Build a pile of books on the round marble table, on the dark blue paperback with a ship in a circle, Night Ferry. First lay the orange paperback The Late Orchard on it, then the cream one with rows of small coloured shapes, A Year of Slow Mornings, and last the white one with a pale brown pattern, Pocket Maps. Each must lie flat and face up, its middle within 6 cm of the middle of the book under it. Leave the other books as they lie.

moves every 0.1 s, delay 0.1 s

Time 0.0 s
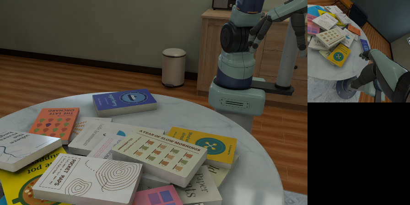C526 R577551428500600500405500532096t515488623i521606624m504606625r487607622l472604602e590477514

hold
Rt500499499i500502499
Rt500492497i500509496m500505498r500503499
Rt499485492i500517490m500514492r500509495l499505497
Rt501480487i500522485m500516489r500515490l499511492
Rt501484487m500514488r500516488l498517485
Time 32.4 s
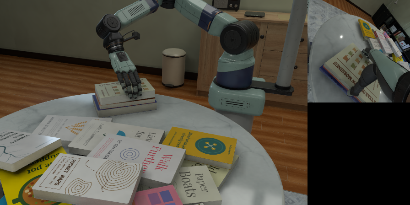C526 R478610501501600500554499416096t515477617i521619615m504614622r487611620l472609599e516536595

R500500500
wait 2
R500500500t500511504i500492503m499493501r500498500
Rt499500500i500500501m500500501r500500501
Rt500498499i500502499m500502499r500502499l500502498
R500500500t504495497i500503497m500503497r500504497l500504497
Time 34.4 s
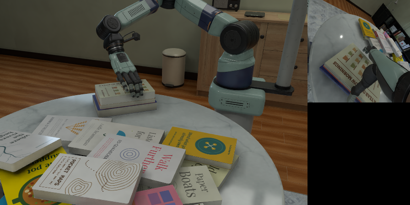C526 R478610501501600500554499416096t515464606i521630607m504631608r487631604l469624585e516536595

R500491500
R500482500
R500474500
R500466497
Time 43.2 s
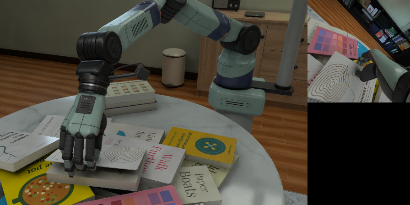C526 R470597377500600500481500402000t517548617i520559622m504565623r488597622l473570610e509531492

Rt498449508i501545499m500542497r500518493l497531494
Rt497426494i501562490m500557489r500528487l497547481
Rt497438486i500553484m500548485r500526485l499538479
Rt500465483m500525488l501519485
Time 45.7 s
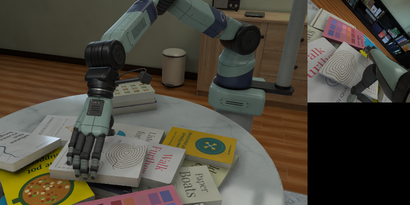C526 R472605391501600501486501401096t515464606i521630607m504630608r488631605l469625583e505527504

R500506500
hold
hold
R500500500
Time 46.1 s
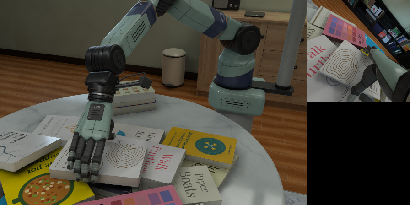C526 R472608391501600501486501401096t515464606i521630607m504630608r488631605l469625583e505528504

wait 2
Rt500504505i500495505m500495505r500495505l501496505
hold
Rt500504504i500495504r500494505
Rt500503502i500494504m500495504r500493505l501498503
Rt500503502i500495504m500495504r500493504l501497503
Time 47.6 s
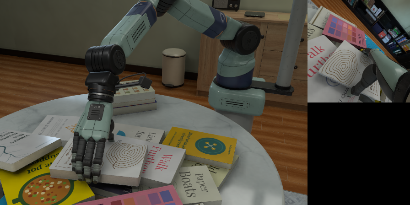C526 R472608391501600501486501401096t515476617i521620615m504616620r488619614l472608600e505528504

Rt500510503i500494503m500493502r500499500l500502499
Rt501521506i500488505m500489503r500497501
Rt501531507i500484506m500486503r500496502
Rm500486503r500498501
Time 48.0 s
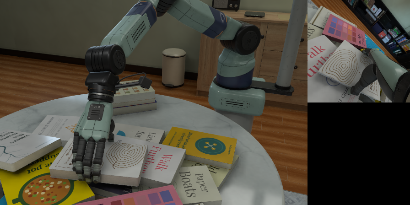C526 R472608391501600501486501401096t515481618i521617617m504616620r488618614l472608600e505528504

Rm500485503r500498501
Rt501529506
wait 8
R500500500
R500499500
Rt501528506i499486505m500484503r500497501
R500498500
R500497500
hold
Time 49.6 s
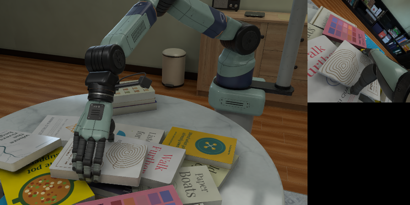C526 R472608392501600501486501401096t516482619i521616617m504616620r488617615l472609599e505528504

R500496500t499527506r500499501
R500495499
R500494499
R500494499t498527506r501497501
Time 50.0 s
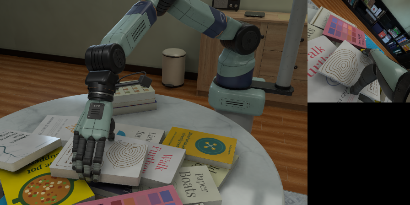C526 R472607392501600501486501401096t516481619i521616617m504615620r487617615l472609599e505528504

R500495500
R500495500
R500496500
hold
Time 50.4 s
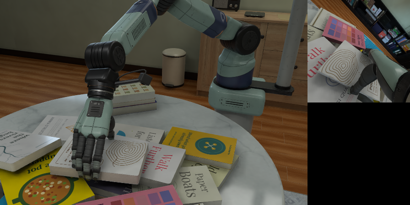C526 R472606391501600501486501401096t516481619i521616617m504615621r488616615l472609599e505527504

hold
Rt497527506i500487505m501484504r500498501
hold
hold
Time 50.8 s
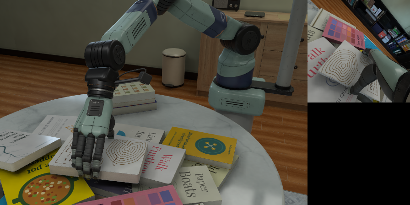C526 R472605391501600501486501401096t515481619i521616617m504615621r488616615l472609599e505527504

R500498501
R500496502
R501494503
R502491503
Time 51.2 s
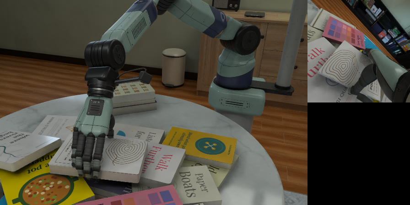C526 R472605392501600501486501401096t514481619i521616617m504615621r488616615l472609599e505527504

R502489504
R502486505
R501484507t500527506
R502484509500499500500
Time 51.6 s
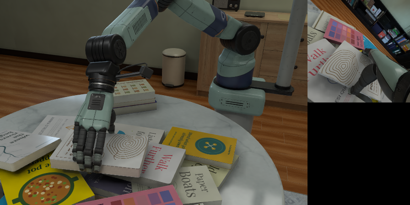C526 R472601393501600501486501401096t514481619i521616617m504615622r488616615l472609599e506524506

R502486514
R502488519500498500500
R501492525500497500500
R500495530500496500500e495494529
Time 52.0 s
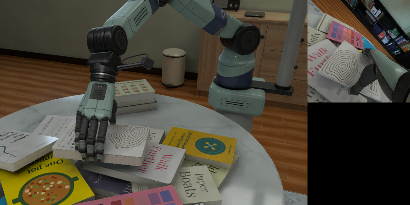C526 R473597398500600501488501401096t515481619i521616617m504615622r488616615l472609599e507520512

R500497534500495500500
R501498537500495500500
R502499539501495500500
R502499540501495500500
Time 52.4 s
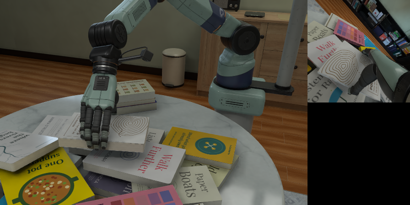C526 R473597408500600501492501400096t515481619i521616617m504615622r488616615l472609599e505519520

R502499540500494500500
R502499541500494499500
R501499542500494499500t500527506i499488504m500483503r500497502
R500498543500495499500
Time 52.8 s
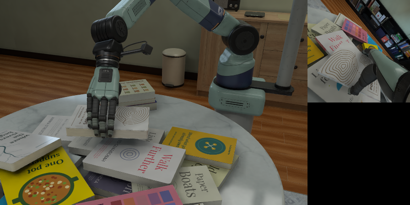C526 R474597421500600501499501400096t515481619i521616617m504615622r488616615l472609599e505517532

R500498543500495500500
R500498542500495500500t500527506i500489504r500496502e502501539
R501498541501494500500
R500498541501494499500
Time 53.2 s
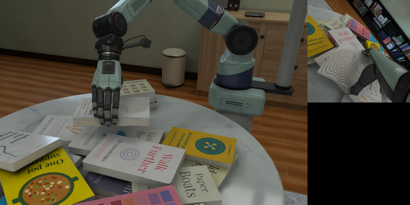C526 R474596436500600501505501400096t516480618i521615617m504614622r487615617l472609599e506516547

R500498540500494499500
R501498541500495499500
R501498541500495500500
R502499542500495500500
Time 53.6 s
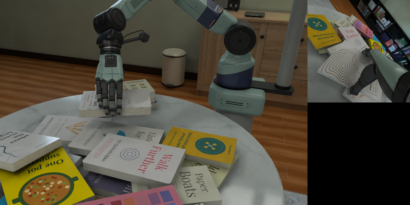C526 R474596449500600501511501401096t516480619i521615617m504614622r487615617l472609599e507517558

R501499542500494500500t497527506r500496502
R501499542500494500500
R500499542500494500500
R500499542500495500500e510507533
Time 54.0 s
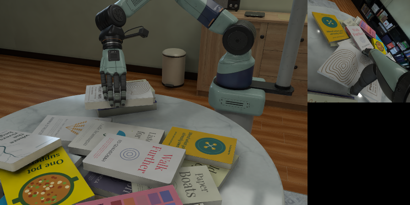C526 R475596463500600501518501402096t516480619i521615617m504614622r487615617l472609599e511518570

R500499541501495499500
R500499540501495499500
R500499539500495499500
R501499538500495500500
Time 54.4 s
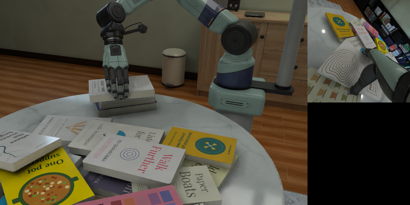C526 R475596476500600501523501403096t516480619i521615617m504614622r487615617l472609599e514521579

R501498536500495500500
R501498534500496500500
R501497532500496500500t496528506m501484503r501496501
R501498531500496500500
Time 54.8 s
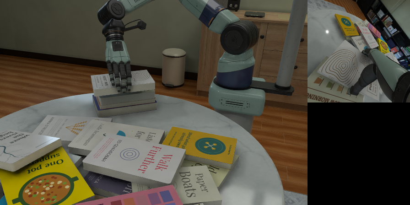C526 R475596486500600501527501404096t516480619i521615617m504614622r487615617l472609599e518522586

R501499528500496500500
R501501526500497499500
R500503521500497499500
R500506517
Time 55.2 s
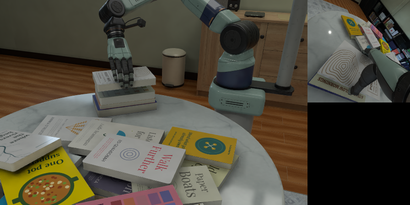C526 R475596496500600501532501405096t514480618i521615617m504615622r488615617l472609599e522523593

R499510511t499527506m500483503r500497501e500509507
R499512508501499500500
R500514504
R500513503
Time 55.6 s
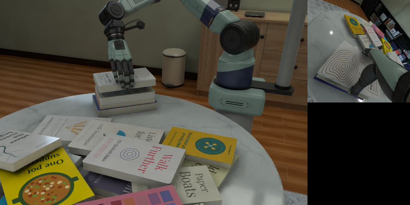C526 R475599499501600501533501406096t514480618i521615617m504615622r488616616l472609599e522525594

R500512502
R500510502
R500509502t500527506
R500507501
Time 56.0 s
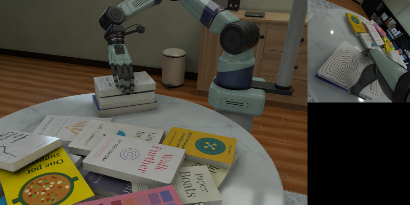C526 R475603500501600502533501406096t514480618i521615617m504614622r488616616l472609599e521527595

hold
R500502500
hold
hold
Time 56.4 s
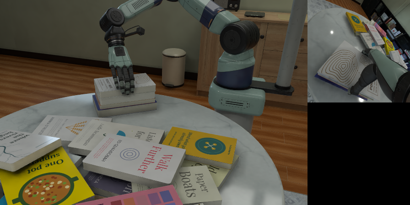C526 R475604500501600501533501406096t515480618i521615617m504614622r488616616l472609599e521528595

R500502500t499514504i500495502m500491502r500499500
Rt501500500i500500501m500500501r500500501
Rt500498499i500502498m500502498r500502499l500502498
Rt501496498i500503497m500503497r500504497l500504497
Rt501492495i500509492m500510491r500508494l499513488
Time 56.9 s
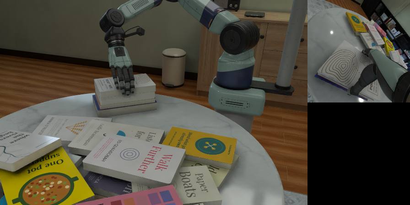C526 R475605500501600501533501406096t515478618i521618616m504617621r488617616l472609599e521528595

Rt501485486i500512491m500513488r500511491l497516484
Rt498489489i500508494m500509491r500509492
Rt498495494m500505495r500506494
Rt500499499
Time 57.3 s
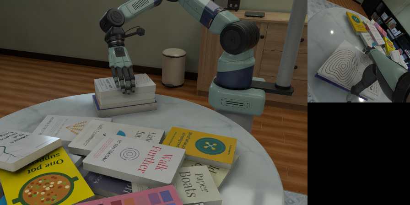C526 R475605500501600502533501406096t515465607i521629607m504628610r488628607l470623586e521528595

Ri500501500r500501499
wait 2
R500497500
R500494500
R500487500
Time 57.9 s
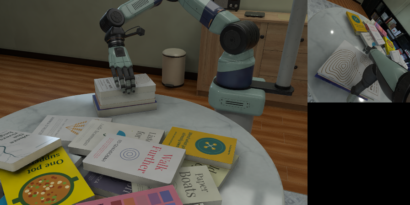C526 R475605500501600502533501406096t515464606i521630607m504630608r488631604l469624585e521528595

R500482500
R500474500
R500467501
R499460505
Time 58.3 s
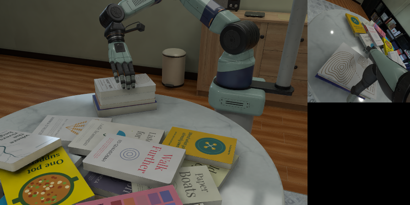C526 R475599500500600502533501406096t515464606i521630607m504630608r488631604l469624585e523524594

R498457510e514486504
R495457518
R492459525
R490461531
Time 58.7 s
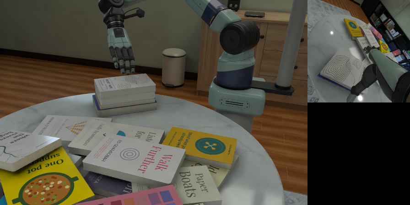C526 R474585503500600502533501406096t515464606i521630607m504630608r488631604l469624585e528520596

R490462533500500500500
R491465532
R492469529
R492475524
